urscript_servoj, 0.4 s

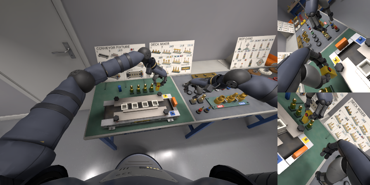R joints 85 81 -90 121 75 -51 19, 478 -310 172, -1 -1 -100, 91 42 -1, 42, tips 15 18 124, 24 76 125, 6 75 126, -9 40 66, -22 39 59. L joints 81 4 -80 64 97 -63 -34, 562 -130 169, 0 1 -100, -2 100 1, 17, tips 15 -31 124, 23 -63 125, 6 -62 125, -10 -42 56, -22 -41 51. Torso joints 698. Base. Head 0 50. Camera 127 0 602, 64 0 -77, 0 -100 0
servoj([1.4800, 1.4189, -1.5641, 2.1102, 1.3150, -0.8960, 0.3348]) # right
rq_move(143) # right
set_thumb([0.015, 0.018, 0.124]) # right
set_index([0.024, 0.076, 0.125]) # right
set_middle([0.006, 0.075, 0.126]) # right
set_ring([-0.009, 0.040, 0.066]) # right
set_little([-0.022, 0.039, 0.059]) # right
servoj([1.4103, 0.0676, -1.3949, 1.1150, 1.6934, -1.0988, -0.5942]) # left
rq_move(211) # left
set_thumb([0.015, -0.031, 0.124]) # left
set_index([0.023, -0.063, 0.125]) # left
set_middle([0.006, -0.062, 0.125]) # left
set_ring([-0.010, -0.042, 0.056]) # left
set_little([-0.022, -0.041, 0.051]) # left
set_torso([0.698])
set_base([0.000, 0.000, 0.0000])
set_head([-0.0003, 0.8738])

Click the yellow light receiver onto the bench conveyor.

servoj([1.4805, 1.4177, -1.5639, 2.1109, 1.3138, -0.8968, 0.3369]) # right
rq_move(142) # right
set_thumb([0.014, 0.018, 0.125]) # right
set_middle([0.006, 0.076, 0.126]) # right
set_ring([-0.010, 0.040, 0.066]) # right
set_little([-0.021, 0.039, 0.059]) # right
servoj([1.4593, -0.0600, -1.5068, 1.0734, 1.6632, -0.9706, -0.3740]) # left
rq_move(250) # left
set_thumb([0.017, -0.053, 0.116]) # left
set_index([0.022, -0.053, 0.121]) # left
set_middle([0.005, -0.051, 0.121]) # left
set_ring([-0.011, -0.044, 0.055]) # left
set_little([-0.021, -0.042, 0.051]) # left
set_base([0.000, 0.000, -0.0003])
